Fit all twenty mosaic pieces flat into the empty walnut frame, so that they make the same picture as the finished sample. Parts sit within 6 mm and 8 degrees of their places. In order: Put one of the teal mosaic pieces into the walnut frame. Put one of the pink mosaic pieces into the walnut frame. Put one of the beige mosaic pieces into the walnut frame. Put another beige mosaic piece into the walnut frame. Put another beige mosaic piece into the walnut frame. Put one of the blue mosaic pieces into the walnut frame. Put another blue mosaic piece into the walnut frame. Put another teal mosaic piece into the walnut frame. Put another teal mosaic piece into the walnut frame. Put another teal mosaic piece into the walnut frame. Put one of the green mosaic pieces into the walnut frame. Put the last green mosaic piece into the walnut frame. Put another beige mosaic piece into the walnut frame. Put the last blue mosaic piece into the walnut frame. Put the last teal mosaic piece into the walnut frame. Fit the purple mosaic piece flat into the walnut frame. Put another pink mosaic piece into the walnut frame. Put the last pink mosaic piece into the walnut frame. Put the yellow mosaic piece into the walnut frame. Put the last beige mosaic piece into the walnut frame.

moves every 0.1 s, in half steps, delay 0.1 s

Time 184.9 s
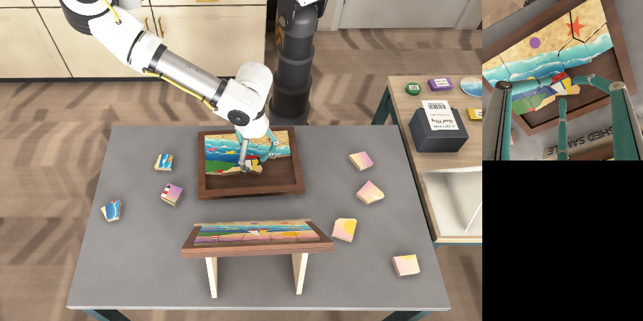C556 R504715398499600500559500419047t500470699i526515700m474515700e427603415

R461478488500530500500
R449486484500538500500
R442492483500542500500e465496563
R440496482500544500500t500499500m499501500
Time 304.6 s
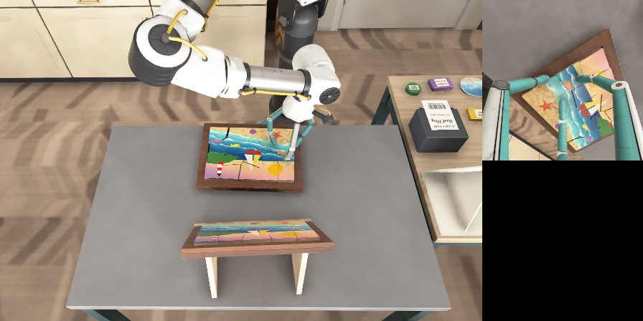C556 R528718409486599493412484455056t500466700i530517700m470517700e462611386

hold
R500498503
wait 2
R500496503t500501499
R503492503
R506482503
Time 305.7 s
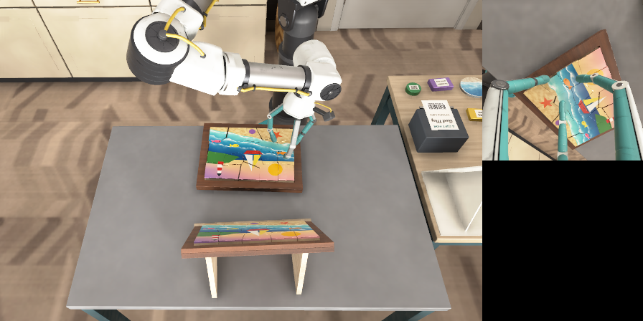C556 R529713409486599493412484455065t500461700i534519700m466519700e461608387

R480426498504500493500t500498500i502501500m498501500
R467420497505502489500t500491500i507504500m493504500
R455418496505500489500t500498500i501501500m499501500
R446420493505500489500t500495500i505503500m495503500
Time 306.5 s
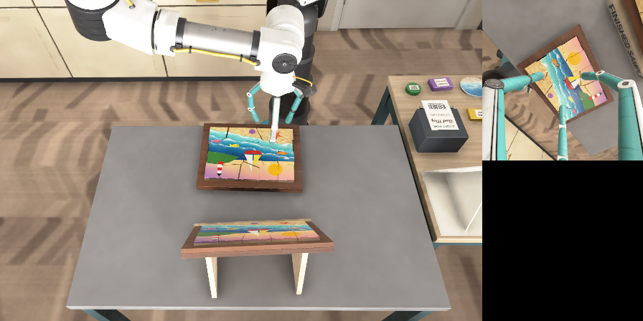C556 R514687406498600499411498455093t500446700i545526700m455526700e429600412

R476468496503500497500t500484499i515509499m485509499
R487480499501500499500t500484499i515509499m485509499
Rt500483500i515509500m485509500
Rt500483500i515508500m485508500
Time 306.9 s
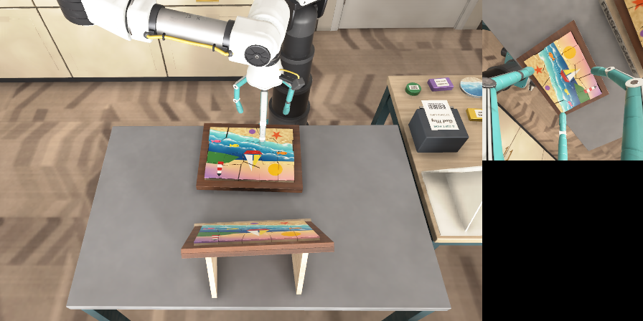C556 R511683405500600500411500455132t500427699i563537699m437536699e424600418

Rt500484500i515508500m485508500
Rt500486500i513507500m487507500
Rt500491500
Rm497502500
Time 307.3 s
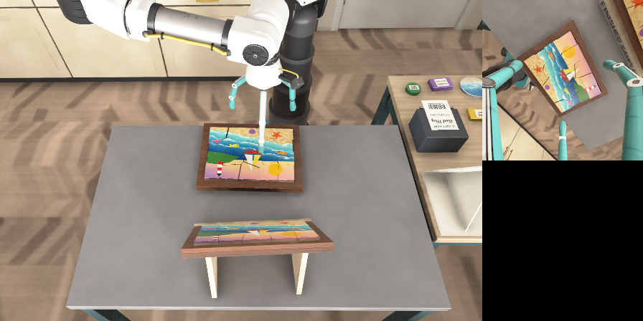C556 R511683405500600500411500455175t500405699i582547700m418547699e425600418

hold
hold
hold
hold
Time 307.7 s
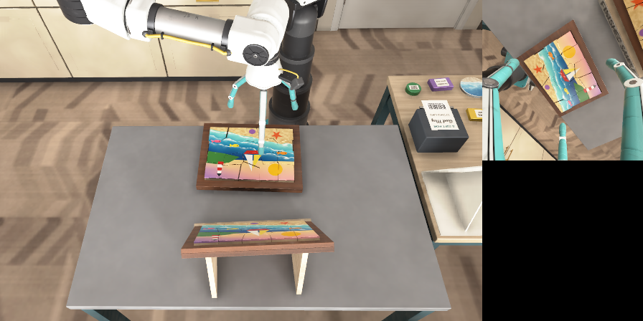C556 R511683405500600500411500455175t500403699i583548700m416548700e425600418

hold
hold
hold
hold
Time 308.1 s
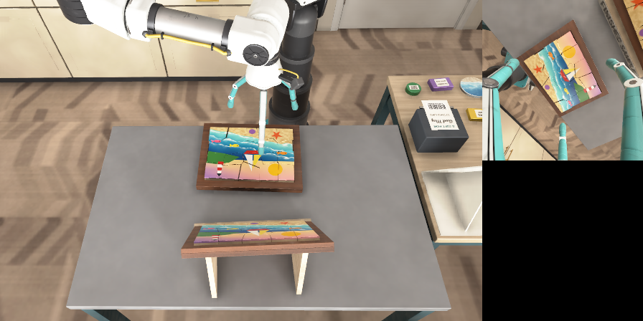C556 R511683405500600500411500455175t500403699i583548700m416548700e425600418

done
